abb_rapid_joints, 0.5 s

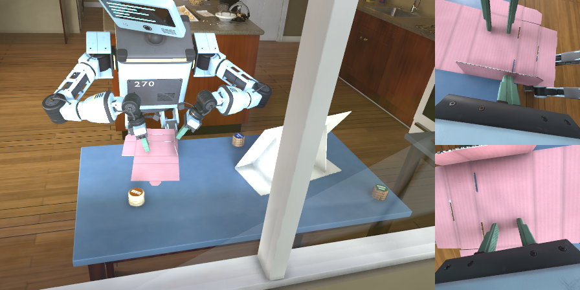R joints 96 34 -72 117 75 -87 -12, 435 -72 16, 0 26 -97, 100 0 0, 40. L joints 97 45 -72 122 88 -68 -27, 410 72 42, -8 -54 -84, -99 15 -1, 0. Torso joints 330. Base. Camera 1790 -167 882, -81 25 -53, 24 97 8
T_ROB_R: MoveAbsJ [96.5,34.3,-72.2,117.3,75.2,-86.8,-12.0], vmax, fine, tool0;
T_ROB_R: g_MoveTo 39.8;
T_ROB_L: MoveAbsJ [96.6,45.2,-72.5,122.3,88.4,-68.4,-27.2], vmax, fine, tool0;
T_ROB_L: g_MoveTo 0.0;
Set_torso [329.7];
Set_base [0.0,0.0,0.0];

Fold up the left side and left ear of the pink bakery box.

T_ROB_R: MoveAbsJ [96.1,34.4,-72.5,117.3,74.9,-86.6,-12.1], vmax, fine, tool0;
T_ROB_R: g_MoveTo 40.0;
T_ROB_L: MoveAbsJ [98.4,48.5,-74.0,124.9,88.7,-70.6,-26.7], vmax, fine, tool0;
